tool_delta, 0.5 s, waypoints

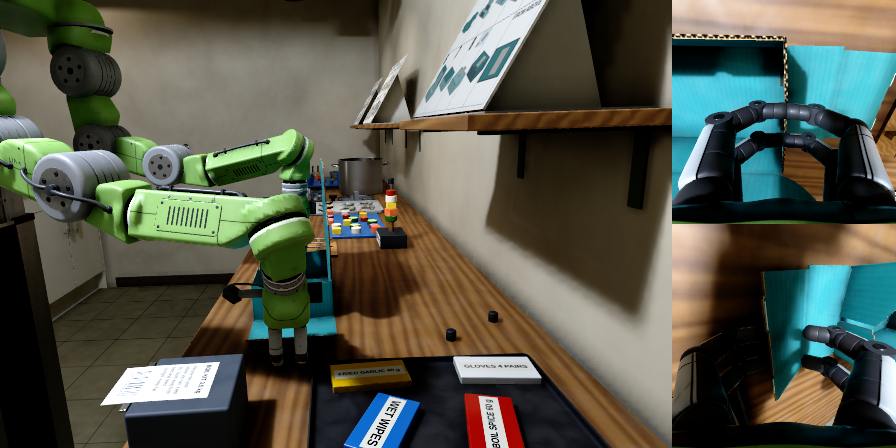R -84 338 675, -3 86 50, -5 -50 86, 38, tips 18 -27 131, 18 27 130, -18 27 130, -18 -27 131. L -106 299 1032, -3 100 0, -5 0 100, 0, tips 18 7 128, 18 -3 128, -18 -6 127, -18 5 127. Base. Camera 361, -1 21 98, 100 3 0

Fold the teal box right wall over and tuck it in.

R498497503496500500483t500505499i500490499m500490499r500510499 L503500518500503500500t500488493i500519486m500521487r500480489 B500500500
